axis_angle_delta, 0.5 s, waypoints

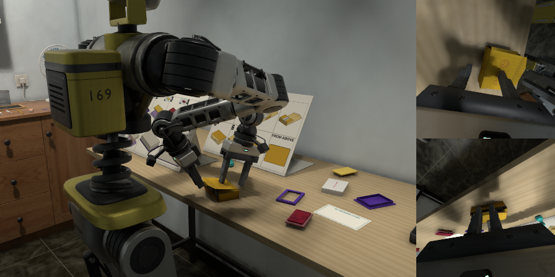R 250 31 55, 45 -11 -89, 25 97 0, 16. L 358 3 39, -29 8 -96, -92 25 30, 60. Base. Camera -330 -755 461, 60 76 -27, 78 -62 -1

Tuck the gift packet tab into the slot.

right position: 0.1 0.1 0.8; rotation: -0.42 -0.74 -0.52 2.1
left position: -0.9 0.1 -0.1; rotation: -0.45 -0.54 -0.71 0.7; gripper: 5.6
base: 0.0 0.0 0.0
